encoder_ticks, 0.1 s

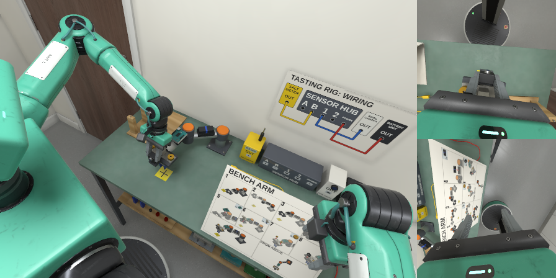R joints 144 79 -122 114 -73 106 -93, 440 -460 367, -1 0 -100, -81 -59 1, 70. L joints 108 34 -114 123 -69 70 89, 401 98 185, -25 -5 -97, -17 99 0, 33. Torso joints 698. Base. Camera 140 -346 880, 52 39 -76, 69 -72 10
3684,2952,656,3341,1215,3249,995,70,3280,2431,754,3444,1268,2844,3066,33,698,0,0,2048

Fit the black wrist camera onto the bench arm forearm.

3684,2952,655,3341,1215,3249,995,70,3273,2428,750,3442,1261,2839,3068,23,698,0,0,2048
